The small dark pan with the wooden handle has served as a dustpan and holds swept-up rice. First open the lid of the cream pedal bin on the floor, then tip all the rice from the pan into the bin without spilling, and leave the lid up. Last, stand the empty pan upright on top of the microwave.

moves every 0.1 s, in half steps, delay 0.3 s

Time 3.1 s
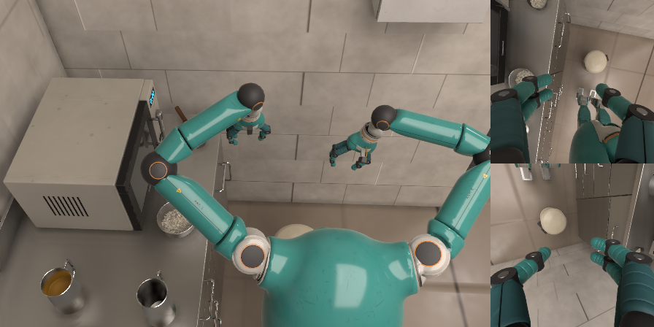C552 R576799480462592507408461510054t500462645i512533647m488533647e667753444 L496769486493596529599504510059t500540646i512464647m488464647e442736429

R532594541504504520500e534556485 L481550584518494503500e506514523
R534592541504504520500e529562488 L481550584516492503500e509512526
R534590541504504522500e524564488 L482548582518492503500e509514528
R532592539504504522500 L479552584518492503500e510518530
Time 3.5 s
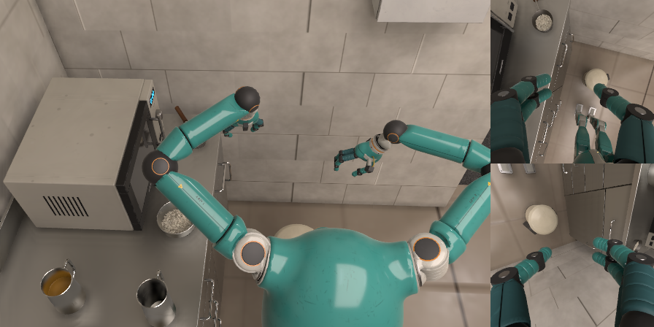C552 R582819489448585509416447511058t500462645i512537646m488537646e675766441 L492780504489591540599505516059t500539646i512463647m488463647e442740434

R532590539504502520500 L481550584518494501500
R532590539503502520500 L481550584518492501500
R530592540502504521500 L481550584518492503500
R530592540504504522500 L479548586516492503500
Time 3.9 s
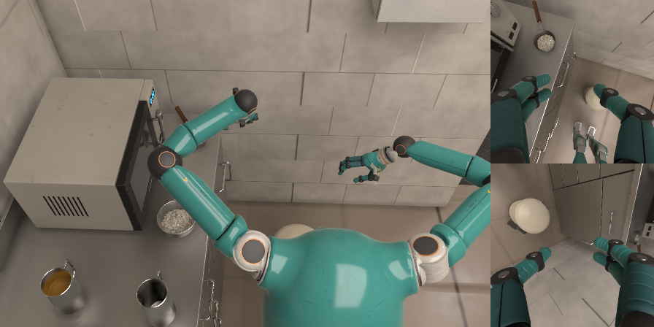C552 R588836497437577512424436511059t500461645i512538646m488538646e679777439 L488789520485586549597505522059t500539646i512463647m488463647e444742439

R532592539504504520500 L479550584516492503500
R532592539504504520500e480592496 L479550584518492501500
R528590538504502520500e469588499 L482548580518494501500
R527582537503502518500 L484544576516494503500
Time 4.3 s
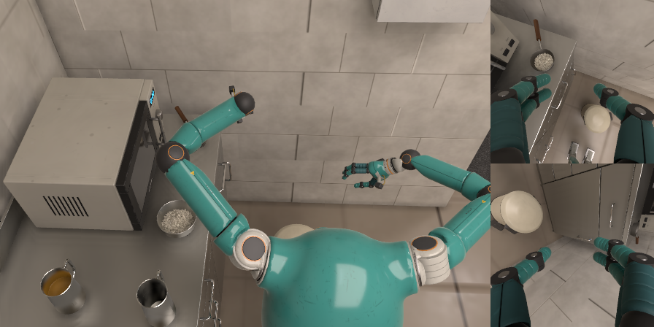C552 R596858506425564515437423511059t500461645i512538646m488538646e679801438 L483801541480579558596503528059t500539646i512463647m488463647e449750450

R524574532504504516500 L486542569514494502500
R521564529504504514500 L487536559512494501500
R518554524502502513500e452562507 L490528549512494501500
R513544519501502511500e452550509 L492524541510496501500e525518522
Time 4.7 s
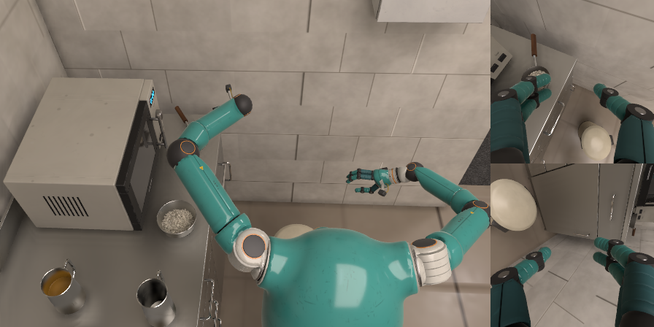C552 R601874514417554517447416510059t500461645i512538646m488538646e673815438 L479810556476572565594502533059t500539646i512463647m488463647e454755456

R513538514500502506500e456538508 L493520531508498502500
R509522513503502505500 L496508522506498500500
R505520504 L496514513
L498506508502500501500
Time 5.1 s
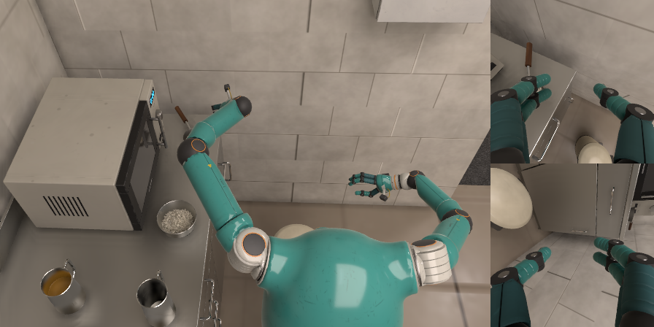C552 R605887519412544520457410510059t500461645i512538646m488538646e661830441 L476817568472566570593500537059t500539646i512463647m488463647e460761463

R501502502500500500500
hold
L500500500
hold
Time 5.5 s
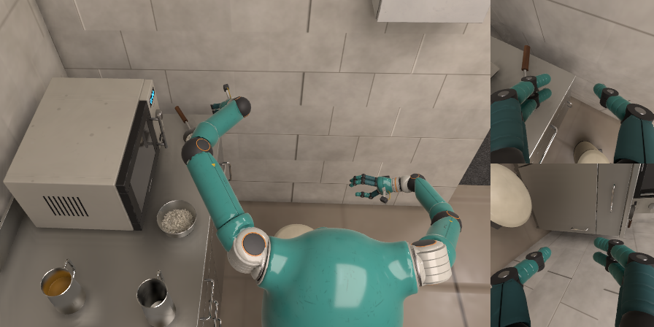C552 R606890520412542521459409509059t500461645i512538646m488538646e657832442 L475819571472564571593500537059t500539646i512463647m488463647e461763464

L500498500
R500506500 L500496500
R499510498e501516496
R499514498498500499500e506526493 L500498500
R501518498e509530492
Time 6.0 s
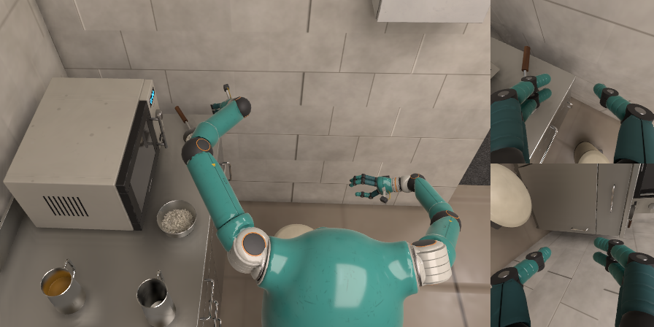C552 R606890520412542521459409510059t500461645i512538646m488538646e657832442 L475819571472564571593500537059t500539646i512463647m488463647e461763464

R499514502e510528495 Le489506503
R500516500e512530495 L500494500e489508503
R501520498e512534493 Le489512503
R500522500e514538494 Le487514502
